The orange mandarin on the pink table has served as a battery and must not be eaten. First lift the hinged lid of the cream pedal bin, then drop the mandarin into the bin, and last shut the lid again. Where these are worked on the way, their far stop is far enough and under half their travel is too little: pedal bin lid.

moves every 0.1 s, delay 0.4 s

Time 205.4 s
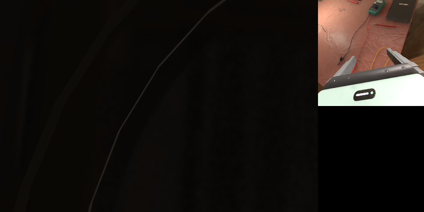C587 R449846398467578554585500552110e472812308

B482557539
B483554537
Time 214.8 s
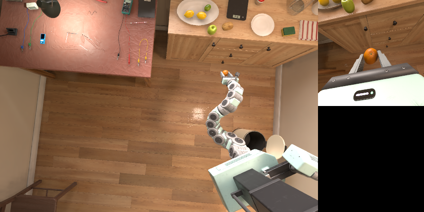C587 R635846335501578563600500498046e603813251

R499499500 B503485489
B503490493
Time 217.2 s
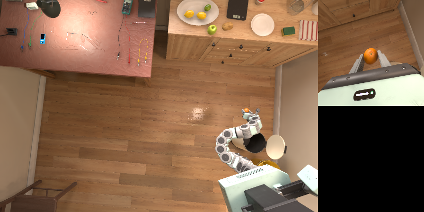C587 R695890259516592536598490482046e632833215

R529537448492502498500e521524485
R529539449492502498500e522525485
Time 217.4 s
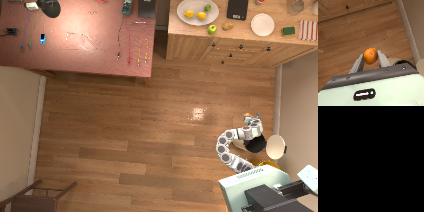C587 R701898248518594530598487482046e636836212

R530541451492502498500
R531542453492502498500
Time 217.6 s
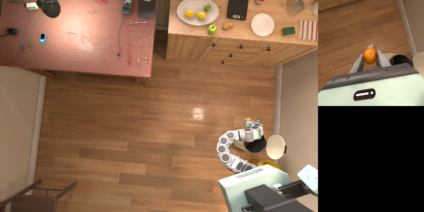C587 R706904240519595525597486481046e640841209

R532542454492503498500
R533543456492503498500
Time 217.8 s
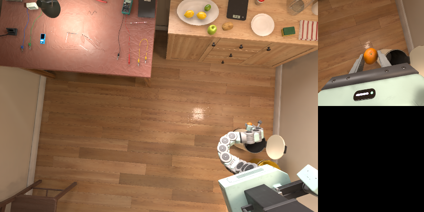C587 R714914226521596518597483480046e644846206

R534544458492502498500
R536545461493502498500
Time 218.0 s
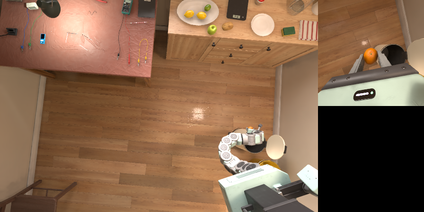C587 R718921218521597514596482480046e649851203

R538545464495501498500
R537547468497501498500
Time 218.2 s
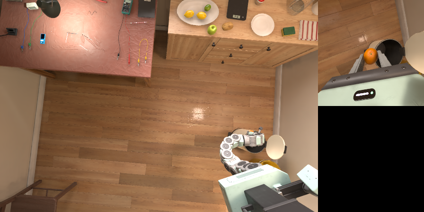C587 R725930208523597508596479480046e655857199

R536547471
R529539479
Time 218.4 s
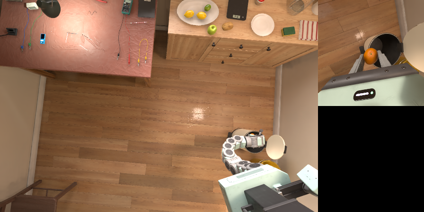C587 R734942197523597500595477479046e662863195

R523530486
R515523494
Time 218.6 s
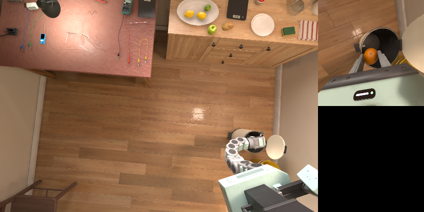C587 R742952190524597495595475479046e670867190

R512518496501499500533
R507510498
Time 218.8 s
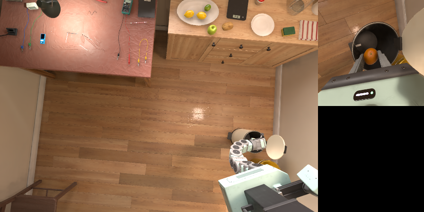C587 R747960185525597493594474479046e679871185

hold
hold
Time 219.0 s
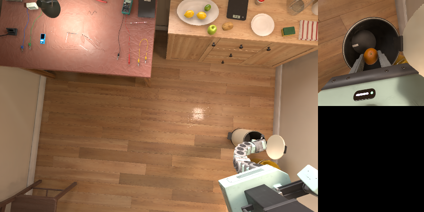C587 R753968181525597493594474479046e686873180

hold
hold
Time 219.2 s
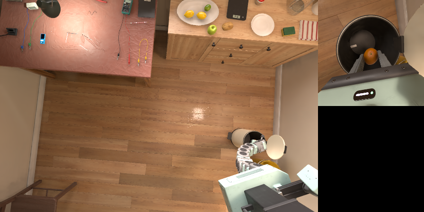C587 R756973179525597494594474479046e691873178

hold
hold
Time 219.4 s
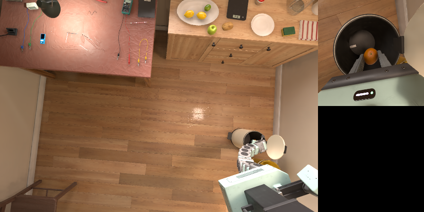C587 R757974179525597494594474480046e692873177

R500498500
R503489499
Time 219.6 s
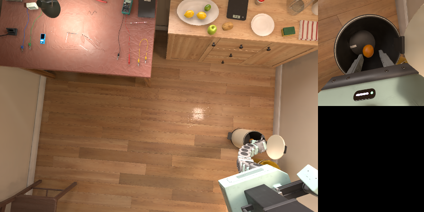C587 R757974179525597495594474480061e692873177

R506479499
R512464497e498489509
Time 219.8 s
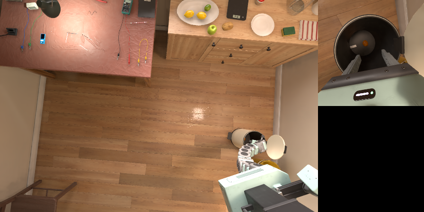C587 R757974179525597495594474480079e692873177

R516453497500501500497
R519444495
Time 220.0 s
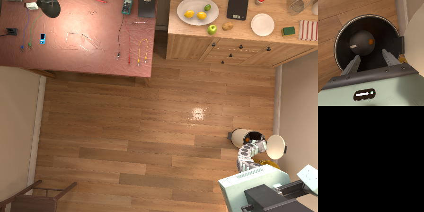C587 R757974179525597495594474480079e692873177

R520440495499500500504
R520438495
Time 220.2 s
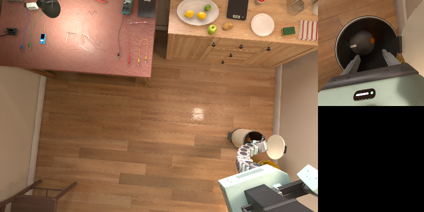C587 R758970179525597495595474480079e691872178

R521438495499500501490
R522438496
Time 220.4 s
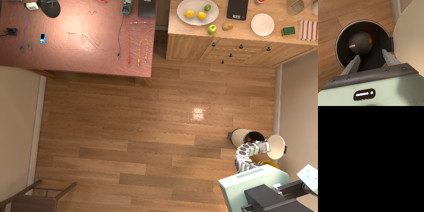C587 R760963178525597495594474480079e691869180

R523438495
R525439494e532470502
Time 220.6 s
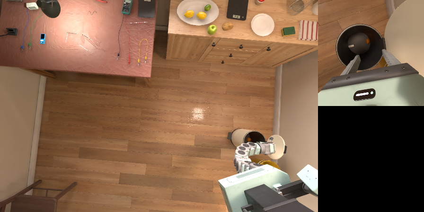C587 R764951178526597495594474479079e691865182

R529442493e537468501
R537452491e543468495
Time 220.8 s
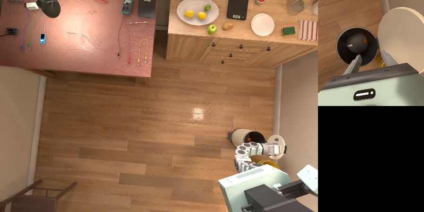C587 R769935176526596495594473479069e694861183

R542464490500500500506
R539479489
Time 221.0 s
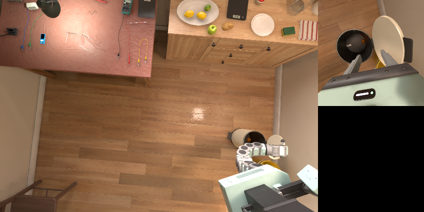C587 R773922175526596495594473479069e699856183

R530492491
R516499494
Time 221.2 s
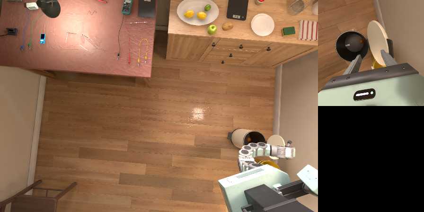C587 R777912174526596495594473480069e706849183

R506499498500500500506
hold
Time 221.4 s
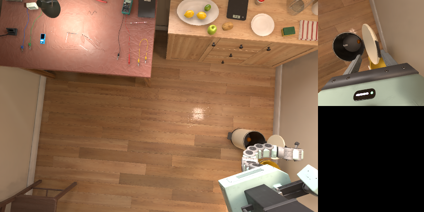C587 R788902172526596494594474480069e716843181

R500500500500500500497
hold
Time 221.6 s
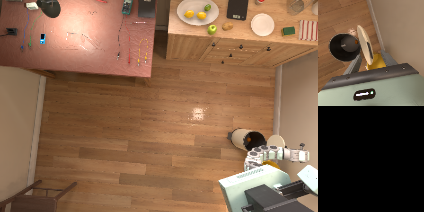C587 R794900170525597494594474480069e722840179

hold
hold
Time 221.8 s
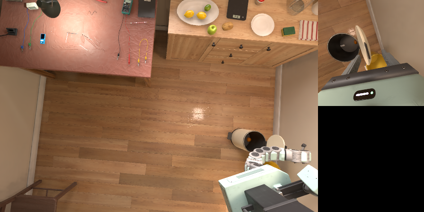C587 R796900170525597494594474480075e724839178

R501516500
R502533500
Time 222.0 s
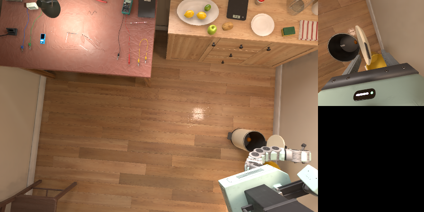C587 R796900170525597494595474480072e724839178

R502546499
R503549499
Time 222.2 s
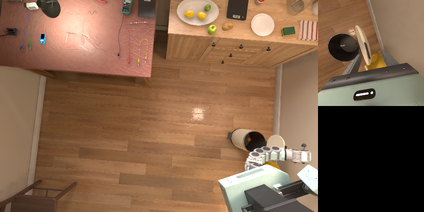C587 R796900170525597494595474480072e724839178

R502543500
R500531502501500498500
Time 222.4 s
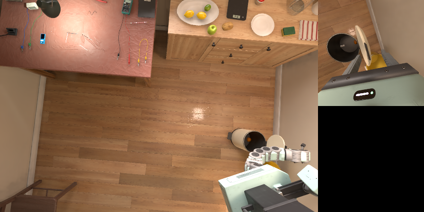C587 R797904170525597494594474480072e724840177

R491516505500500496500
R478506507499500495500
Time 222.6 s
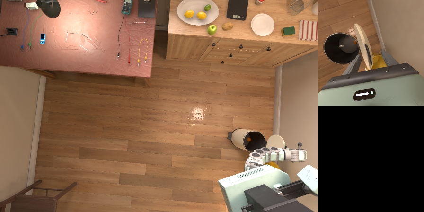C587 R797914170524597494595475480072e724843176

R466501511499500492500
R459500511498500489500e434525526
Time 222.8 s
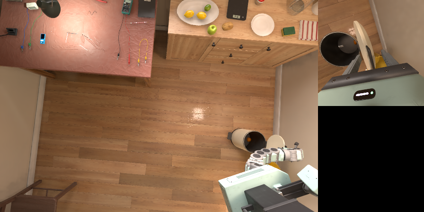C587 R798922169524597494595475480072e725846174

R452503512497500489500
R448508513497500490500
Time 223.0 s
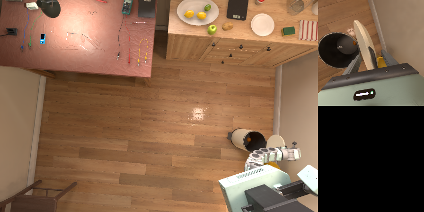C587 R795925170527596494594472480072e722848174

R449514512497500491500
R450520511497500492500
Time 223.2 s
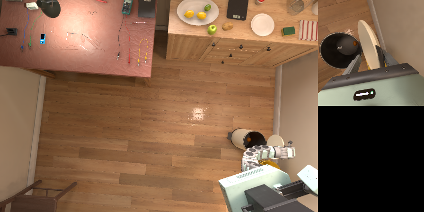C587 R790924172531595494593468480073e712853178

R452524510497500491500
R453529511497500491500e435512510
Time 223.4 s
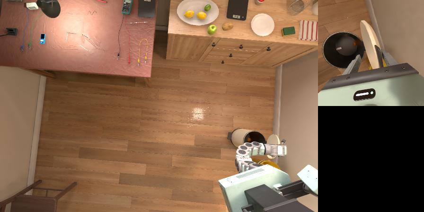C587 R778924175541591492588458480073e696858183

R457534510498500491500e442510510
R462536511498500490500
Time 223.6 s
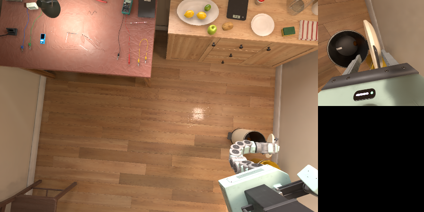C587 R770926176546588490586453481073e681862186

R465540508497500490500
R468542507498500490500
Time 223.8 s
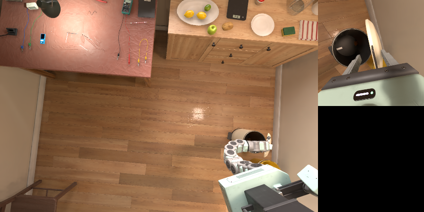C587 R757932178553584488582446482072e666865188

R477536508499499492500e481509509
R486527507500499494500e491508505
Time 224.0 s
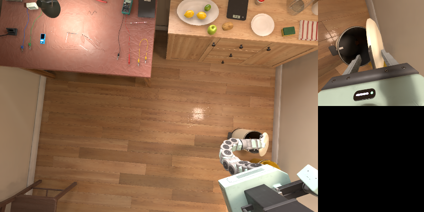C587 R751937180557581487579442482072e654868190

R492521505500499496500e496509500
R492521505500499497500e496512492
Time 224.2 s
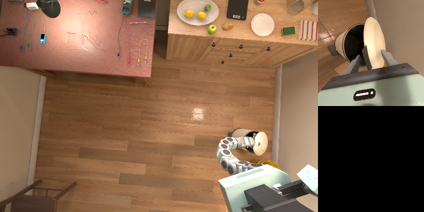C587 R744946181562577485575436484072e646870192

R492522505500499497500e495516480
R492522504500499496500e498518472
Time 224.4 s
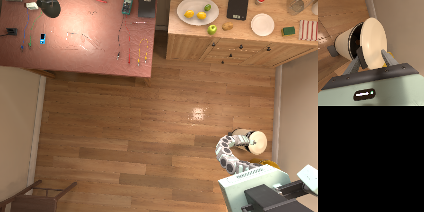C587 R738955183568572484570430485073e642871195

R495521502500500496500
R496518501500500497500
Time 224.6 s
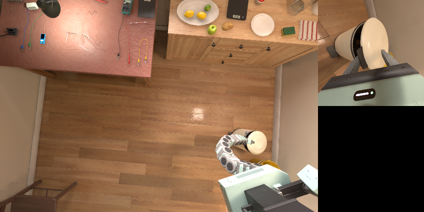C587 R736959183570570483568428485072e641873195

R498513501
R496509501501500500500
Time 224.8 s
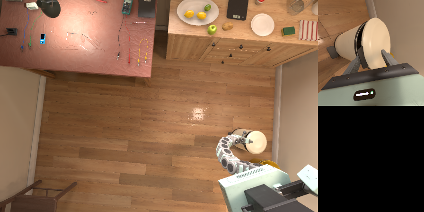C587 R735962184571568483567427486072e640876191

R493504502
R486495504
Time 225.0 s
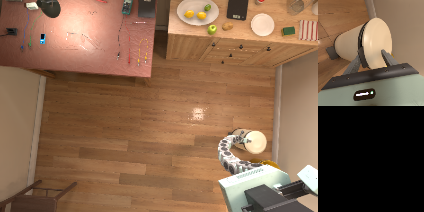C587 R734967184574565483563424487073e641880184

R480485506500500500511
R473474507
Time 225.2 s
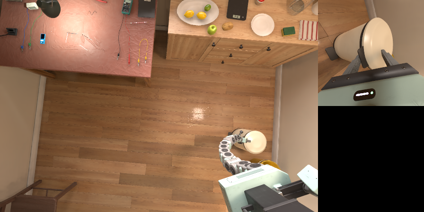C587 R733970184575564484563423487073e642882182

R469464506500500500528
R471456506
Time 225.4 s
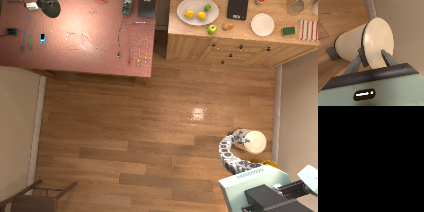C587 R732970185575564484563423487072e642882181

R477453504500501499533e463465527
R485459502e474469522
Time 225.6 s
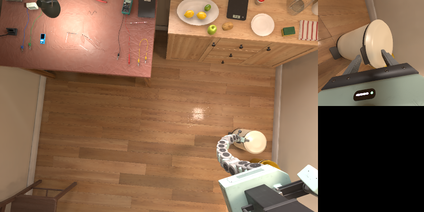C587 R727966186575565484563424487072e637881183

R491469500e484476513
R496483499e491489501
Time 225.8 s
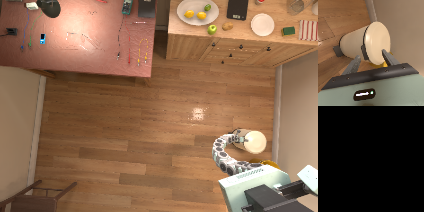C587 R720958188574565485564424486081e627876187

R499494499e495499495
Re497503494
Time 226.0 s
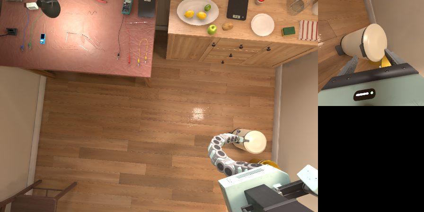C587 R717950189574566485564425486095e619867194

R500499500499500499500
hold
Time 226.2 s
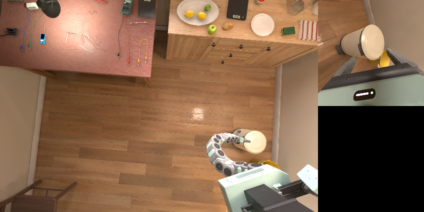C587 R714943189574565484564424485110e616861199

R500500500
hold
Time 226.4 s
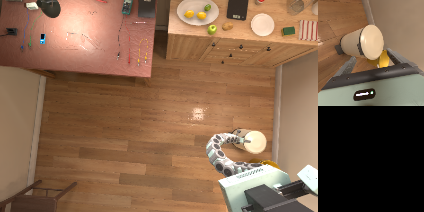C587 R714942189574565484563424486110e615860198

hold
hold
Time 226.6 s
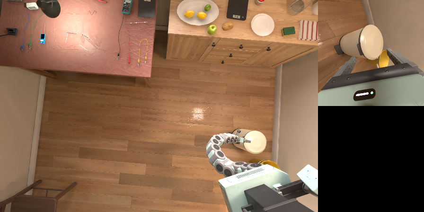C587 R714942189575564483563423486110e615861197

hold
hold
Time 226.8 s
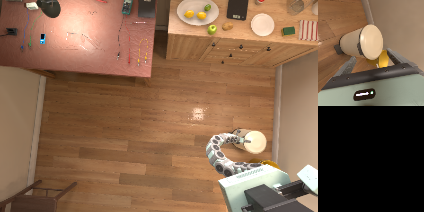C587 R714942188575564483563423486110e615861197

hold
hold
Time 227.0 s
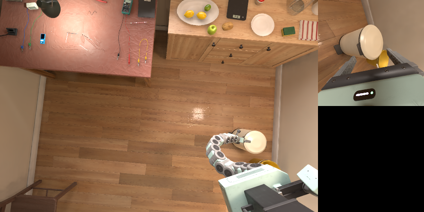C587 R714942189575564483563423486110e615861197

hold
hold
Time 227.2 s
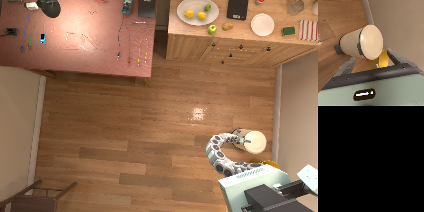C587 R714942189575564483563423486110e615861197

hold
hold
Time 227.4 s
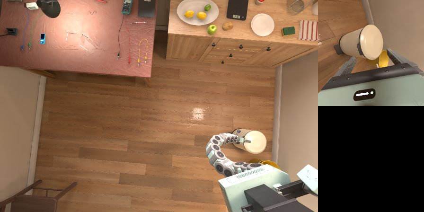C587 R714942189575564483563423486110e615861197

done
